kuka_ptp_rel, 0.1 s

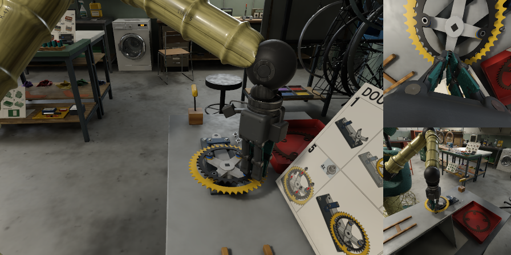R joints 129 -12 -69 114 58 -67 16, 524 -598 966, 1 1 -100, 97 -25 1, 8. Torso joints 507. Base. Camera 75 -714 1312, 74 47 -48, 53 -85 0

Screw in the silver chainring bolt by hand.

PTP_REL {A1 -1.66, A2 -0.76, A3 -1.69, A4 0.52, A5 1.50, A6 -1.55, A7 10.88}
GRIP(7.3)
